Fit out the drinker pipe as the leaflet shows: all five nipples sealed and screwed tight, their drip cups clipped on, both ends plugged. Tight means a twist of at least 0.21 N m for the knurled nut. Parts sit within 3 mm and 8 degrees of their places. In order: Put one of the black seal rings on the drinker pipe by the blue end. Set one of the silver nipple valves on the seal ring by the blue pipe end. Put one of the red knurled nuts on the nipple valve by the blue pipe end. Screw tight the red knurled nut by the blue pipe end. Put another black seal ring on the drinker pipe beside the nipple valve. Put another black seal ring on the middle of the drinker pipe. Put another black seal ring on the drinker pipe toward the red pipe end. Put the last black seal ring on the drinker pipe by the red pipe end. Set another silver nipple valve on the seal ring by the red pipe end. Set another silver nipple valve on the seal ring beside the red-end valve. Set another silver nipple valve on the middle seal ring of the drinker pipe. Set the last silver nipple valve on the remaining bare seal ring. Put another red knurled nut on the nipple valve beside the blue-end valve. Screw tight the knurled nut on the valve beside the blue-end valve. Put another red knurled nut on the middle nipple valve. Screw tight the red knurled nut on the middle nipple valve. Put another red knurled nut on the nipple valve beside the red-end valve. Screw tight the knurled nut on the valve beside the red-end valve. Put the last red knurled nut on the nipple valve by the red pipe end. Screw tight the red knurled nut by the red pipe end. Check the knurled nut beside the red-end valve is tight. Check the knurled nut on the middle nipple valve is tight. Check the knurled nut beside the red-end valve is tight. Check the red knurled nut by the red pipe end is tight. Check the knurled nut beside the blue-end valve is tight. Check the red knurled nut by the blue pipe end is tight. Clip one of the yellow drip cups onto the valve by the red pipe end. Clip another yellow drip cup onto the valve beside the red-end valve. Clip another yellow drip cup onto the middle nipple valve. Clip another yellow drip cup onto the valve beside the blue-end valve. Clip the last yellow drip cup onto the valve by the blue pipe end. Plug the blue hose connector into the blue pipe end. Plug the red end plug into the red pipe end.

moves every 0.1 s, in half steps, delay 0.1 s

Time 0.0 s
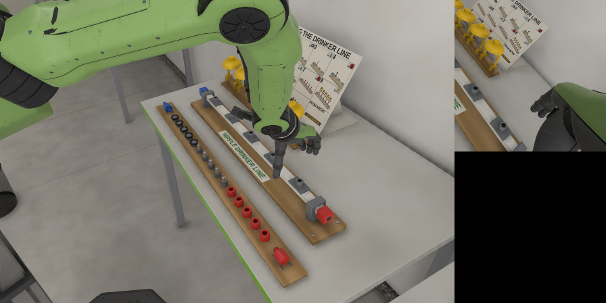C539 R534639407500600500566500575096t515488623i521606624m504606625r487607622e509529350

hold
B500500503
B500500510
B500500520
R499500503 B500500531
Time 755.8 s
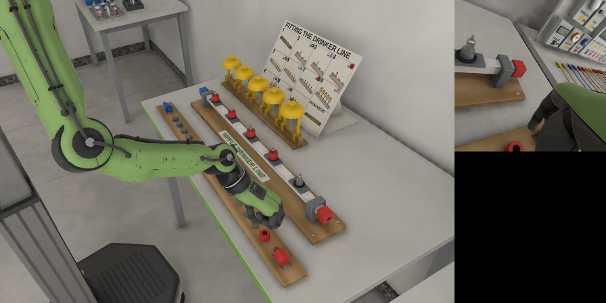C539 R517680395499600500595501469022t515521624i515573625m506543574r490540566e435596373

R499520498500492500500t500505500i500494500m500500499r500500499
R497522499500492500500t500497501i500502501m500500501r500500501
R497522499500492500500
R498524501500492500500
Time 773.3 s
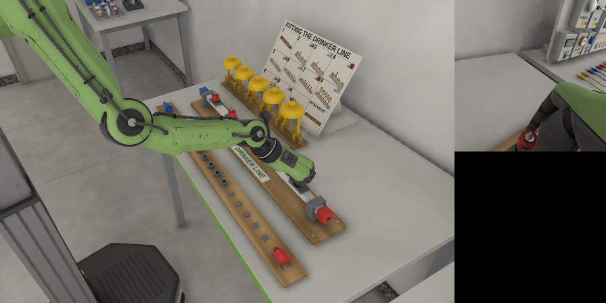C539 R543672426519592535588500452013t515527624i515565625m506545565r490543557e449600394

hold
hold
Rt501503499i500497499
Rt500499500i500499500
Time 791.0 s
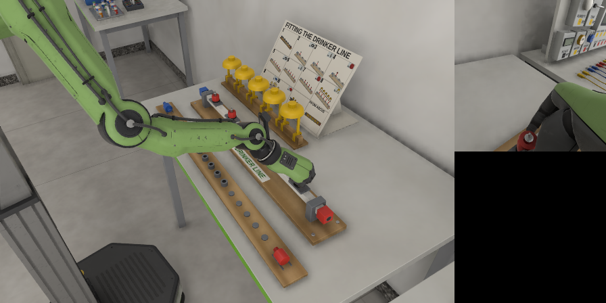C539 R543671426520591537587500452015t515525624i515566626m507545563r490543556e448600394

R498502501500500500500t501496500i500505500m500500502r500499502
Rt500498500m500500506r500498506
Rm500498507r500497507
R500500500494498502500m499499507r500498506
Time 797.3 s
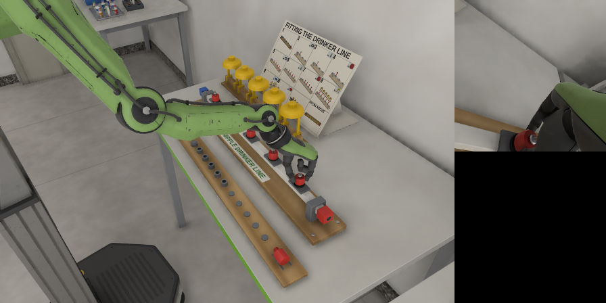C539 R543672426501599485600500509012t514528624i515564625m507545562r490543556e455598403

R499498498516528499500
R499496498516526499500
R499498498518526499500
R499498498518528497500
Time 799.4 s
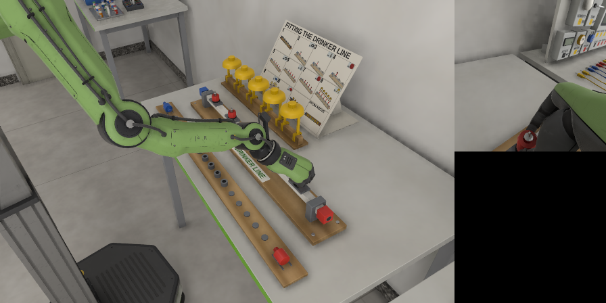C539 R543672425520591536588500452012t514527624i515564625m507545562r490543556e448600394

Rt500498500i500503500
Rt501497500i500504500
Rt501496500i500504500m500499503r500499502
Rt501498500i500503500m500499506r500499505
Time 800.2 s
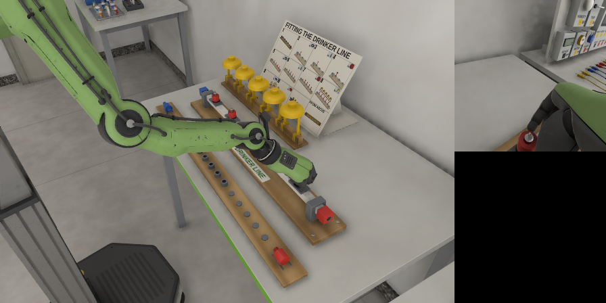C539 R543671425519592535588500452020t514522624i515571625m507544569r490542561e448600394

R504498507473484513500m500500502r500499503
R502500506473480513500m500500502
R504500505474478510500
R501500504476476510500
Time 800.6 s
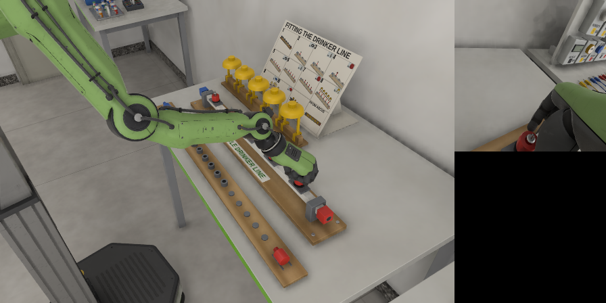C539 R543671426508598520592500462020t515522624i515571625m507544573r490540566e452599399

R501498504475472508500
R501500504476472505500
R499500504478470505500
R499500504480470502500
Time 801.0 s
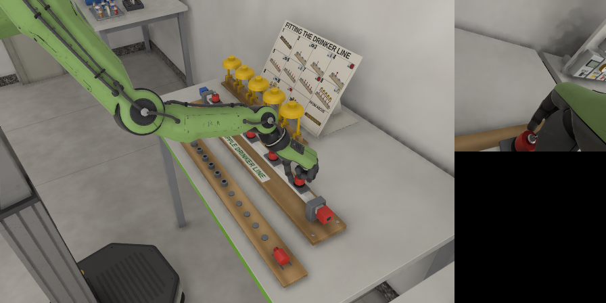C539 R543672426500600503598500480020t515522624i515571625m507544574r490540566e454598402

R499500504482470501500
R499500504482470501500
R499500504481470500500
R499500503482468497500
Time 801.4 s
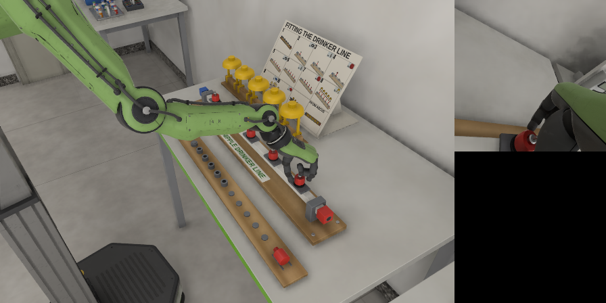C539 R543671426500599489600501501020t515522624i515571625m507544574r490540566e455598403

R497502503482468497500
R497502503482468497500
R497500505482468495500
R497500503484468495500
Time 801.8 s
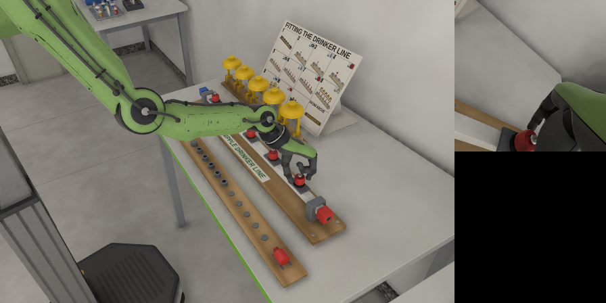C539 R543672426505597477597500524020t515522624i515571625m507544574r490540566e454598403

R497500503484470495500
R496502501483470493500
R497502503484468490500
R496502501484468490500
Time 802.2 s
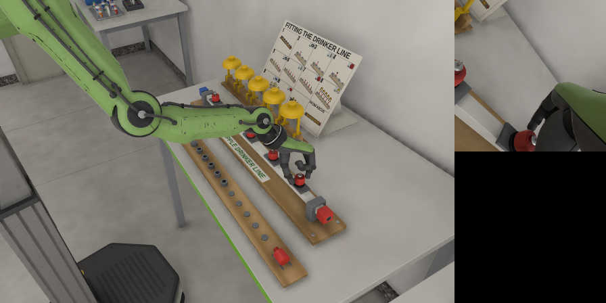C539 R543671426515593468589501545020t515522624i515571625m507544574r490540566e452599402

R496502501484470490500
R496502501484470488500
R496502501486470488500
R494502502486472488500
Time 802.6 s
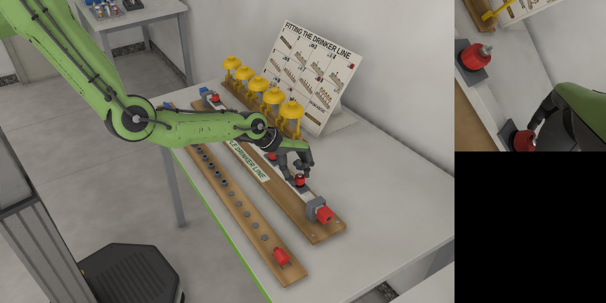C539 R543672426530588462577501563020t515522624i515571625m507544574r490540566e449601400

R494500502488474487500
R496500501491482490500
R497502499496492495500
R500500500499498498500
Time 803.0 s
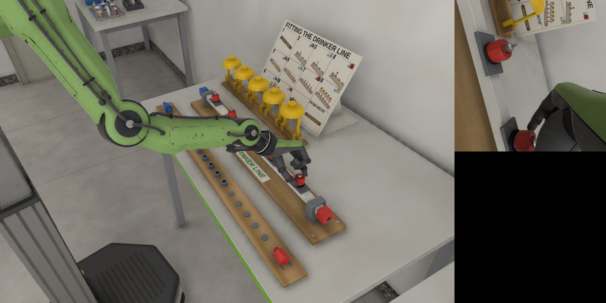C539 R543672426544581461565501576020t515522624i515571625m507544574r490540566e446602397

hold
hold
Rt500505500i500495500
hold
Rt500505500i500495500
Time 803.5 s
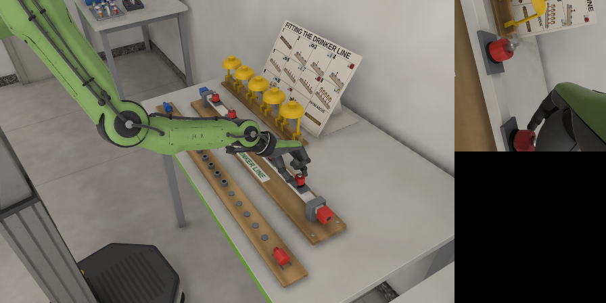C539 R543672426545581462564501577018t515523624i515570625m507544574r490540566e446602397

Rt500502500i500499500
R501500502503504501500t501505499i501494499r500500499
R503498501506512506500t501511497i502488497m500500497r500500497
R504498501509520510500t501516495i502484495
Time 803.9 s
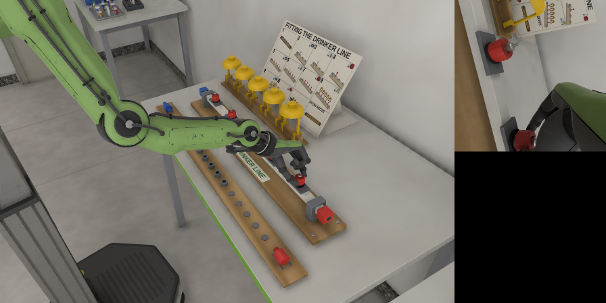C539 R543672426544581462566500575013t515527625i515566626m507544574r490540565e446602397

R504498501510524512500m500500497r500500497
R504498501512526513500t502517495i502485495m500500497r500500497
R503496501514528510500t503514497i502488497m500500497
R502496499514528510500t502509498i501493498m500500497r500500497
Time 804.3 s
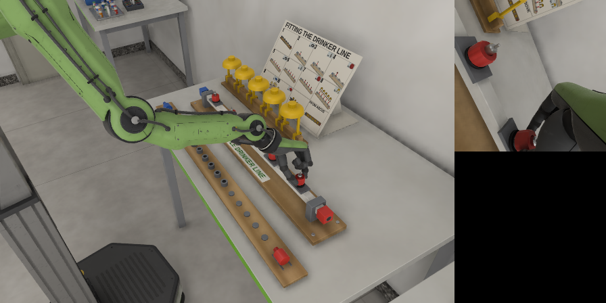C539 R543672426530588462578501563012t514527624i515564625m507544569r490541561e449601400

R502496499514528510500t503511498i501491498m500500497
R502498499513528509500t503513497i501489497m500500497r500501497
R502498499515528508500t503511498i501490498m500500497
R502496499514528506500t503513497i502489497m500500497r500501498
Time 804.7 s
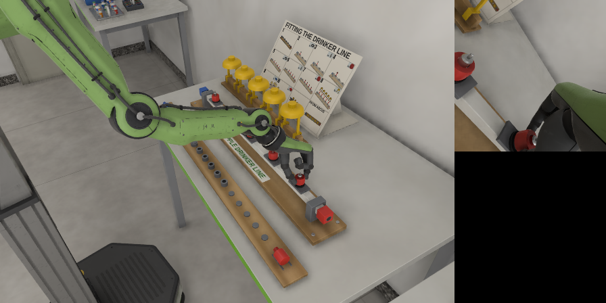C539 R543672426517593467588501547012t514527624i515565625m507544566r490541558e451600402

R502498499514528506500i502488497m500501498r500501498
R502498499514528506500t503515496i502486496
R502498499516528504500t503516495i502485495r500501499
R502498499516528504500t504516495
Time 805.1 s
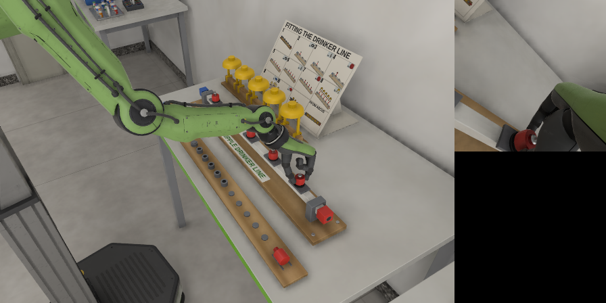C539 R543672426507597475596501528012t514528624i515565625m507545563r490542556e453599403

R502496499516528504500
R502496499515528502500
R501496497515528502500
R501496497517528501500
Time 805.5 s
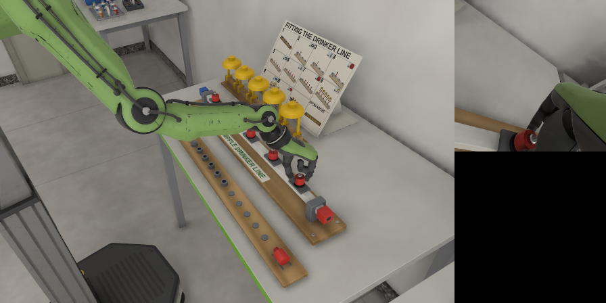C539 R543672426501599485600500509012t514527624i515565625m507545563r490543556e455598403

R502498499516528499500
R500498500516526499500
R500496500518526499500
R500498500518526497500
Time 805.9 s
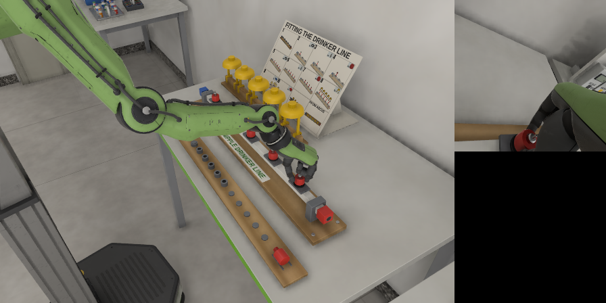C539 R543672426499600497599501489012t514527624i515564625m507545563r490543556e455598403

R500498500520526496500
R500498500519526494500
R499498498521524494500t505517495i502486496
R499498498520524492500
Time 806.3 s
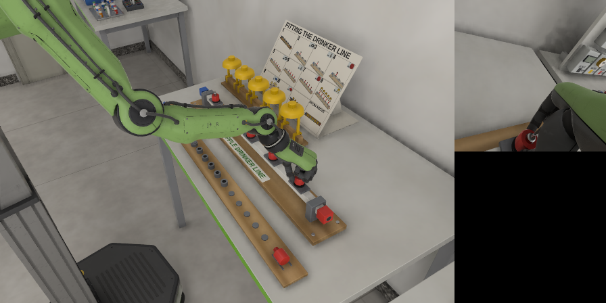C539 R543672426503599510596501471012t513528624i515564625m507545563r490543556e454598401

R499498498522522491500
R499498498524520490500
R499500496524516489500
R499500496524514489500
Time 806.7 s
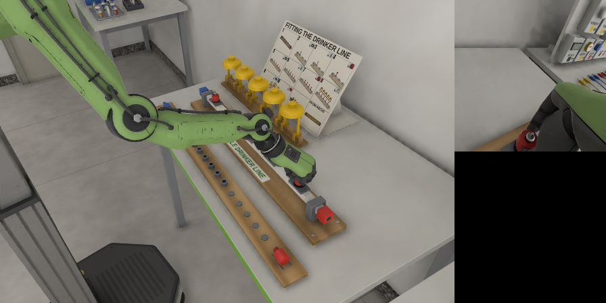C539 R543672426511596525590501457012t514528624i515565625m507545563r490543556e451599398

R499500496522510489500
R499498498516506491500
Rt506516496
hold
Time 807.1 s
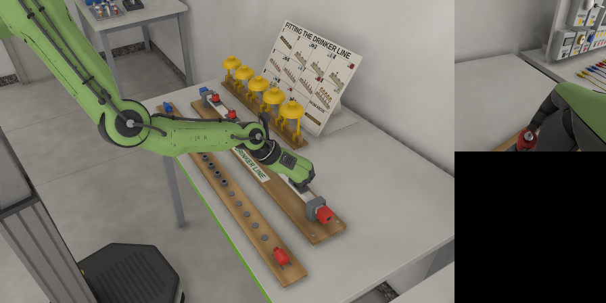C539 R543672425520591536587500452012t514528624i515564625m507545563r490543556e448600394

R503498501
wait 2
Rt502509498i501493498
Rt499500500i500501500
Rt500499500i500502500
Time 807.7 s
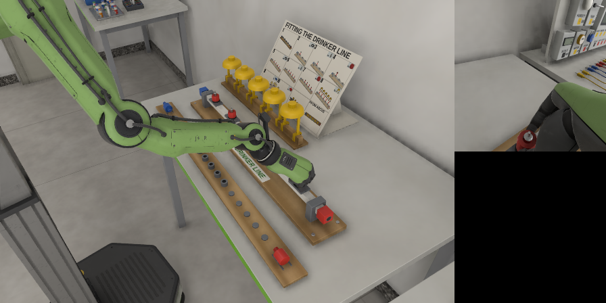C539 R543672425520591537587500451013t515527624i515564625m507545563r490543556e448600394

Rt501498500i500503500
Rt501497500i500503500
Ri500503500
Rm500500502r500499502
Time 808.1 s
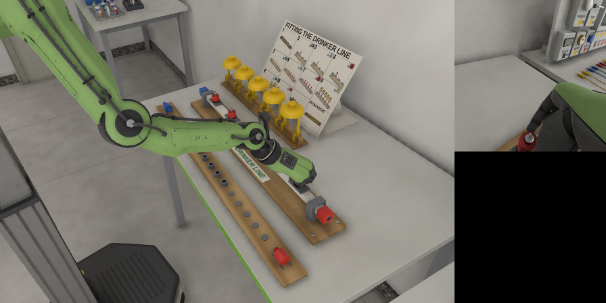C539 R543671426520591537587500452018t515524624i515568625m507545563r490543556e448600394

Ri500502500m500499505r500499505
R498500501495498504500m499500506r500499505
R501500504484494509500m499500506r500499506
R504498505476488511500m500500505r500499505
